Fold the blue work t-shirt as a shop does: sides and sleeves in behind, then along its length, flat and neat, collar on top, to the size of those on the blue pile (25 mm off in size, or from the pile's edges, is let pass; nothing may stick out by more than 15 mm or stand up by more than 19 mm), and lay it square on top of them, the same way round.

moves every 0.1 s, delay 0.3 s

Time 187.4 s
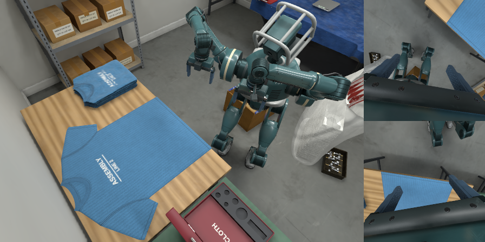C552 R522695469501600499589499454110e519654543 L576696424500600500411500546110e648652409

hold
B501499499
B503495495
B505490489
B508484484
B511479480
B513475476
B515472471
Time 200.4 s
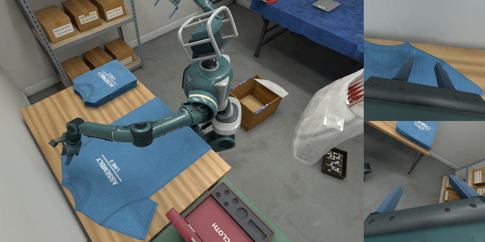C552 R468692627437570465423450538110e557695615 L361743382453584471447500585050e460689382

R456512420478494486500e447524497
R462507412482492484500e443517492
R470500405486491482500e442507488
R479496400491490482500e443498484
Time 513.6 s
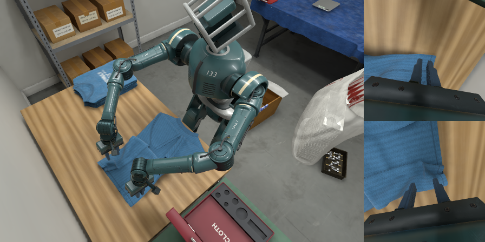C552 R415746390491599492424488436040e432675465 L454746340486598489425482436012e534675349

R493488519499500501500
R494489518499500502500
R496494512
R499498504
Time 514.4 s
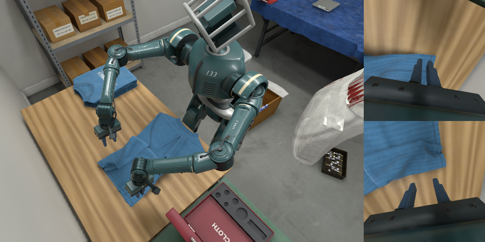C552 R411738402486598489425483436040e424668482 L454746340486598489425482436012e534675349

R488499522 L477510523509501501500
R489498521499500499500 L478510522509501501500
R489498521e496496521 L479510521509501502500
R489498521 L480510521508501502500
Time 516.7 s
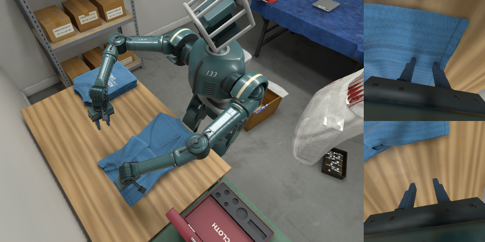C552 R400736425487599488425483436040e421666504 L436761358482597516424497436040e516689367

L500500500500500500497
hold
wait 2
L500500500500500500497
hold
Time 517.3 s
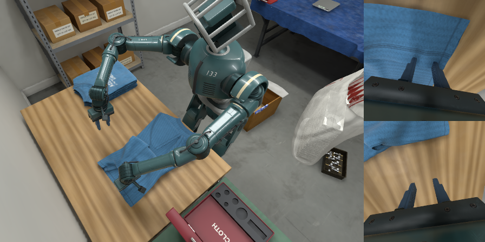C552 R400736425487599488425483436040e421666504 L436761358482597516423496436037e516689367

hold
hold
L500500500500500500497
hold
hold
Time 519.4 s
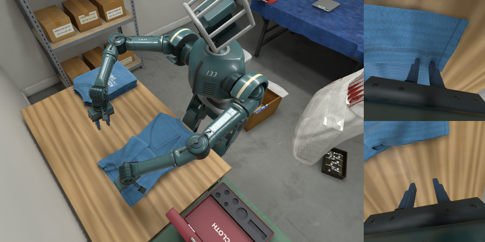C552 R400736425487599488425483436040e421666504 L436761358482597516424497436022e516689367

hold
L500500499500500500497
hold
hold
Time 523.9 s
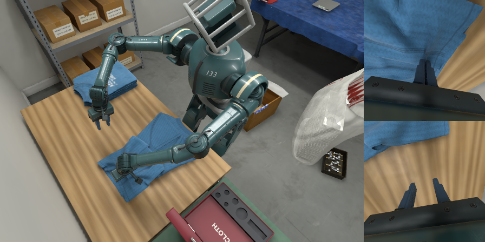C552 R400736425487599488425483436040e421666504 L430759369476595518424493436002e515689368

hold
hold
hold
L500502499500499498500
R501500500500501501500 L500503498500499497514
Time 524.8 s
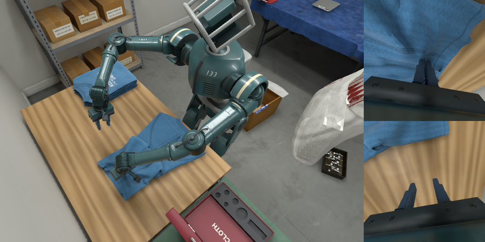C552 R400736425486598489424482437040e421666504 L428760371477595519424495435008e512690372

R500500501
R501500501 L500498499500500500513
R505500502501500499500 L501493499499500499500
R510500502 L502486498498500499500
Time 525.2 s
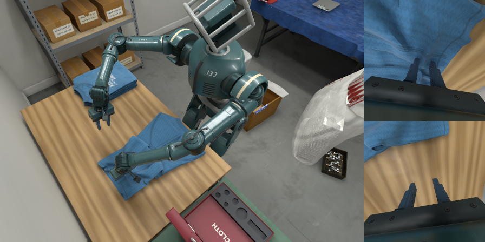C552 R400736425486598489424482437040e421666504 L428760371477595519424495435029e512690372

R511500502502500498500 L508481498497500498500
R511501502 L514479500497500497500
R511502502502499498500 L517478501497500497500
R511502503 L518478501497500497503
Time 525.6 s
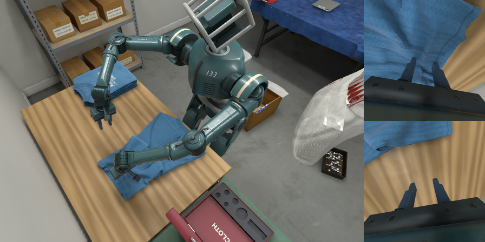C552 R403736426488599490424484437040e421666505 L429756370478596517424494435038e513688371

R511502502501500498500 L518478501496500497500
R512502502502500498500 L519479502496499497500
R517502504502500498500 L525484507497500496500
R521502507502500498500 L532491513498500496500
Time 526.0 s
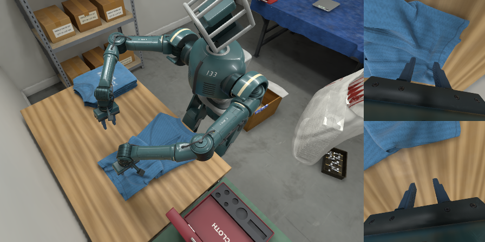C552 R408737427490599492424487436040e421666505 L436747370483598512424494436041e519681362

R523502508 L536494516497500496500
R524502508501500498500 L536494516497500496500
R524502508502500498500e500497504 L536494516497500496500
R523502508502500498500e500497503 L535495516498500496500
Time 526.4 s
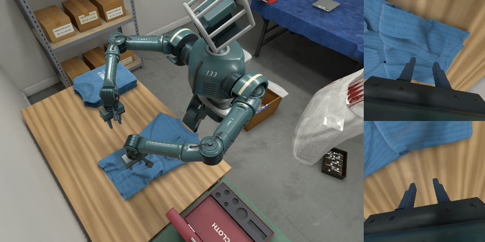C552 R415738429493600495424491436040e421666505 L448741374487599507424495435041e526675355

R522502508502500498500e500499503 L530498518498500496500
R521503509502500498500e500501503 L526502520499500496500
R521502508502500498500e500499502 L523502520499500496500
R521502508 L522501520499500497500
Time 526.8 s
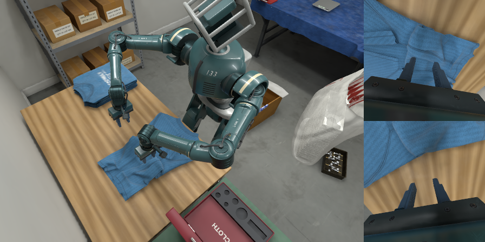C552 R426738432496600497424494436040e421666507 L464739381492600503424496435041e534671349

R521502508501500498500 L523502520499500497500e499496500
R519502508502500498500 L521502519499500497500
R512502505 L513501512
L504500504500500499500
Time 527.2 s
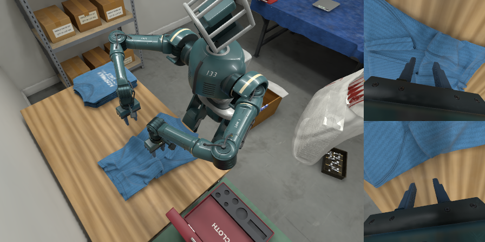C552 R435739436498600499423497436040e421666508 L474739390497600501424498435041e536670348

L500500500
hold
hold
hold
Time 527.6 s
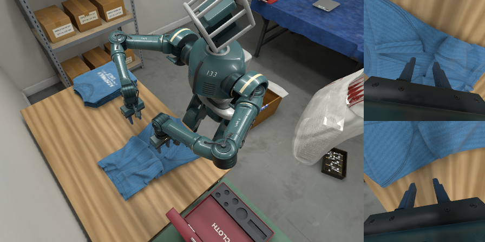C552 R439740437499600500423500436040e421666508 L479740394500600500424499435041e536669348

B496500500
B484500500
B467500500
B454500500
B449500500
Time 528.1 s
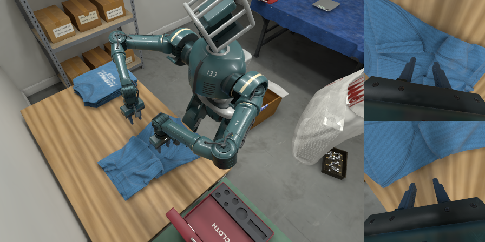C552 R440740438500600500423500436040e422666508 L479740394500600500424500435041e536669348

B453500500
B464500500
B480500500
hold
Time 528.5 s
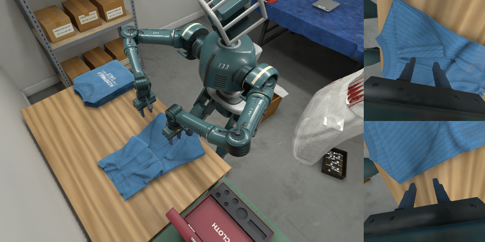C552 R455740451499600500423500436040e435666519 L495740407500600500424500435041e549669359

hold
hold
hold
hold
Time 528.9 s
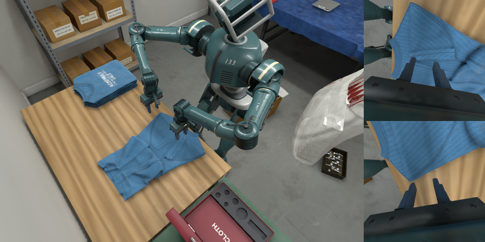C552 R461740455499600500423500436040e443666526 L501740412500600500424499435041e557669366

hold
hold
R501501503 L502508507
R502502506 L503516514
R503502508 L504520516
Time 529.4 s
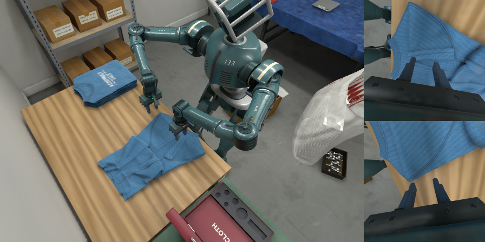C552 R460740455499600500423500436040e443666526 L500740412500600500424500435041e557669366

R503502508 L504519516
R503502508 L504519516
R503503507500500499500 L504520515
R504506508 L503524511
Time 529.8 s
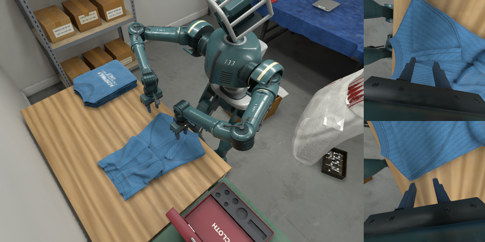C552 R461741457499600500423500436040e443666528 L501745416500600500424500435041e555672367

R505509509 L502525507
R504506506 L501516503
L500505501
hold
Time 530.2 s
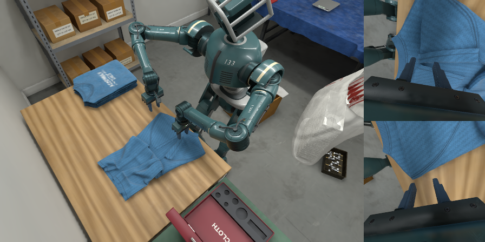C552 R463742461500600500423500436040e443667531 L503754422500600500424500435041e551678370

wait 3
L500500499
hold
L499500499
hold
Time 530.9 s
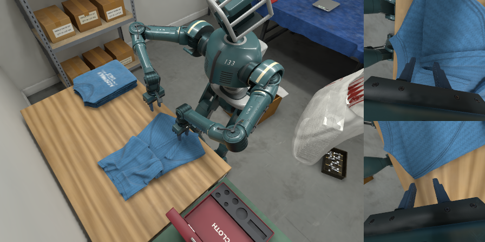C552 R464744462500600500423500436040e443668532 L503759423500600500424500435041e551680371

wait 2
L501502500
L501505500
L501506500
L500506501
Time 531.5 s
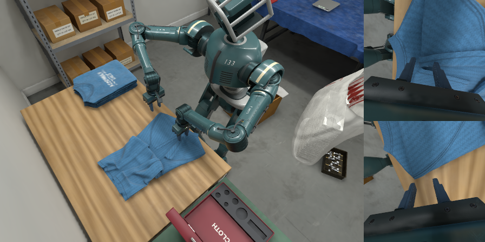C552 R464744462500600500423500436040e443668532 L503759423500600500424500435041e551680371

L500504501500500499500
hold
hold
hold
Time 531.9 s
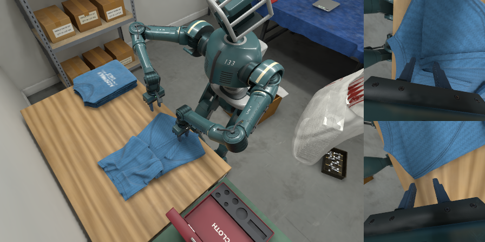C552 R464744462500600500423500436040e443668532 L503761423500600500424500435041e551682371

hold
L500501500
L500502500
hold
L500501500
hold
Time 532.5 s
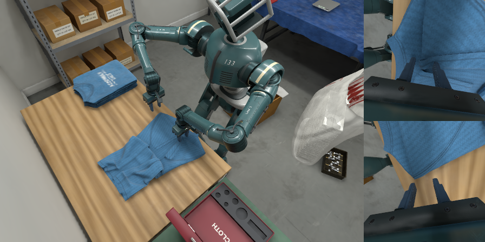C552 R464744462500600500423500436040e443668532 L503761423501600500424500435041e551682371

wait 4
L501500500500500500496
L501500501500500500493
L502500501
L502500501500500500497
hold
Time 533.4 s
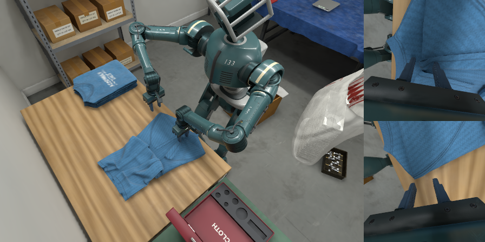C552 R464744462500600500423500436040e443668532 L504762423501600500424500435037e551682371

L501500501500500500497
L501500502
L502500502500500500497
hold
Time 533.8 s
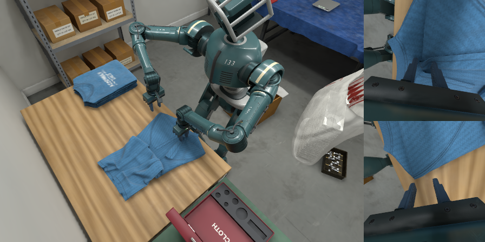C552 R464744462500600500423500436040e443668532 L504762423500600500424500435028e551682371

L501501501500500500497
L501501501
L502500501501500500497
L502500501
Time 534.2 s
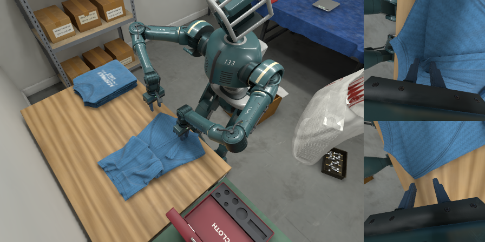C552 R464744462500600500423500436040e443668532 L505762424500600500424500435022e551682371

L501500501500500500497
L501500502
L502500502500500500497
hold
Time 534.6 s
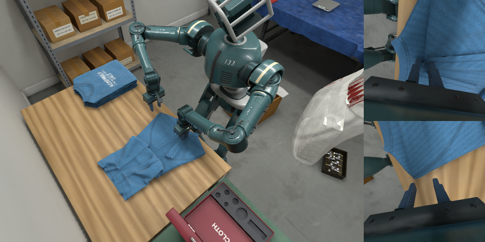C552 R464744462500600500423500436040e443668532 L505762424500600500424501435016e551682371

L502500501500500500493
L502500502500500500493
L503500503
L502500502500500500495
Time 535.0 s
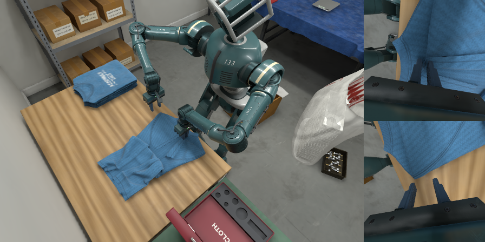C552 R464744462500600500423500436040e443668532 L506762425500600500424500435009e551683371

hold
hold
hold
hold
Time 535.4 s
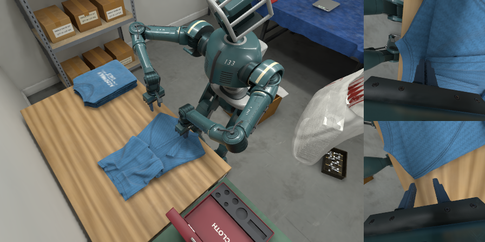C552 R464744462500600500423500436040e443668532 L507762426500600500424500435002e551683371

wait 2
L499495499
L498489498
L497486497
L497486497
L497486497
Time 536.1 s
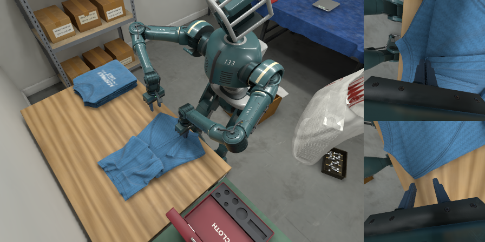C552 R464744462500600500423500436040e443668532 L506760426500600500424500435002e551682371

L498488498
L499493499
hold
hold
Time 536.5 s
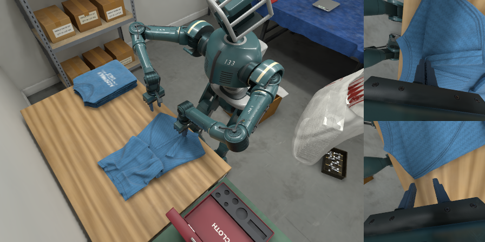C552 R464744462500600500423500436040e443668532 L505754424500600500424500435002e552679370

hold
R501501499 L497491492503500503500
R502501498 L495481484505500505500
R504500497500499501500 L494477480507500506500
R504500496 L495479481507500506500e527489486
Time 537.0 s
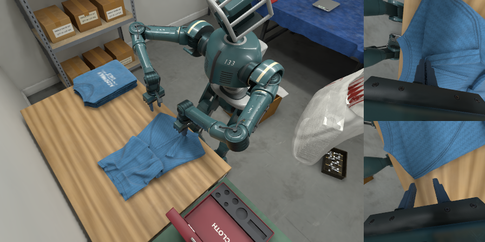C552 R464744462500600500423500436040e443668532 L505753424500600500424500435002e552678370

R506500494 L495482479506500506500
R508501492 L496485478506500506500
R510501491 L497487477506500505500
R510501491 L497487476506500505500
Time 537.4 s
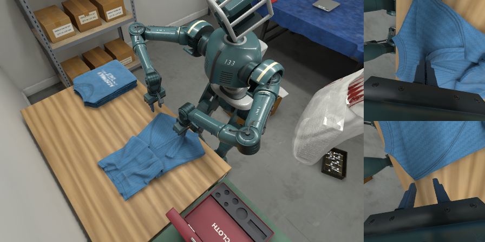C552 R465744461499600500424500435040e443668530 L503744417492599510424500435002e562674364

R509501491 L497487476505500505500
R510501490 L498488476505500505500
R512501488 L499491476505500505500
R514502486 L501496475506500505500
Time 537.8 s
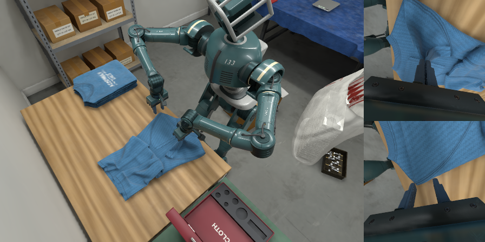C552 R469744457499600500424500435040e443668525 L501738407484597519424500435002e573673360

R514502485 L502499474506500505500
R514502485 L502499474506500505500
R515502486 L502498475506500505500
R515503486 L502499475505500505500
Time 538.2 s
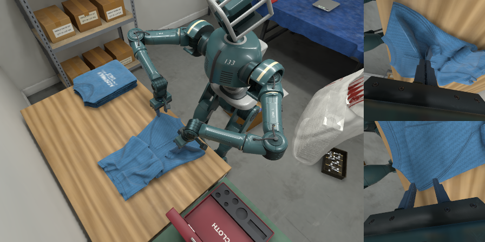C552 R474745452500600500424500435040e443669517 L500734397477594527424500435002e583673358

R515504485e504499478 L502502478504500505500
R515504485e505501478 L503506481504500504500e507504500
R515505485e506504480 L503507482504500503500e507503500
R515505485 L503507482504500504500e508507501
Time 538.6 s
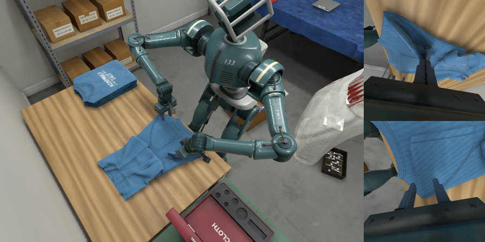C552 R480746446499600500424500435040e444671508 L501734386470589535424500435002e591676357

R515505485 L504509482504500504500e507508501
R515506486 L503508482504500503500
R512507488 L502507486
R510508489 L502507491
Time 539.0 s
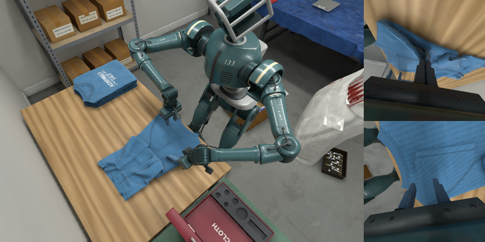C552 R487748439500600500424500435040e446672499 L502736378465585540424500435002e595678357

R509509490 L502507493
R508509491 L502507493
R505506495 L501504495
hold
